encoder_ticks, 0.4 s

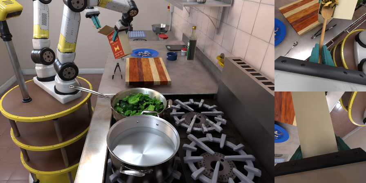R joints 14 6 0 99 27 80 75, 511 -159 257, 6 58 -81, -100 9 0, 70. L joints 10 11 6 88 28 87 -102, 532 95 301, -5 -62 -78, -100 8 -1, 11. Camera -427 -1225 624, 63 59 -50, 68 -73 0
2204,2116,2044,3172,2355,2956,2897,70,2167,2174,2116,3049,2363,3036,886,11

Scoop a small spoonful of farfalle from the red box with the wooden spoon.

2221,2126,2038,3183,2404,2965,2861,65,2191,2181,2111,3042,2400,3060,861,0
